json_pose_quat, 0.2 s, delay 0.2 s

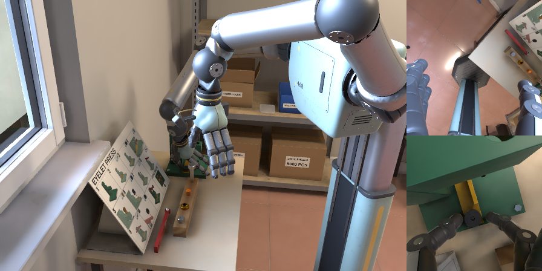R 398 -425 44, -21 -27 -94, -80 60 1, 33, tips 0 -26 145, 23 102 130, 0 25 146, -23 103 129. L 482 128 423, 1 0 -100, 24 -97 0, 126, tips 0 76 145, 23 -74 147, 0 -74 147, -23 -74 147. Base. Camera 746 970 944, -26 -85 -47, -96 28 1
{"right": {"position": [0.398, -0.425, 0.044], "rotation": [0.157, 0.443, -0.879, 0.075], "gripper": 0.033, "thumb": [0.000, -0.026, 0.145], "index": [0.023, 0.102, 0.130], "middle": [0.000, 0.025, 0.146], "ring": [-0.023, 0.103, 0.129]}, "left": {"position": [0.482, 0.128, 0.423], "rotation": [0.001, 0.993, 0.122, 0.003], "gripper": 0.126, "thumb": [0.000, 0.076, 0.145], "index": [0.023, -0.074, 0.147], "middle": [0.000, -0.074, 0.147], "ring": [-0.023, -0.074, 0.147]}, "base": [0.000, 0.000, 0.000]}

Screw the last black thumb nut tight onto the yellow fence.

{"right": {"position": [0.397, -0.424, 0.044], "rotation": [0.147, 0.534, -0.828, 0.093], "index": [0.023, 0.102, 0.129], "middle": [0.000, 0.025, 0.147], "ring": [-0.023, 0.102, 0.129]}}
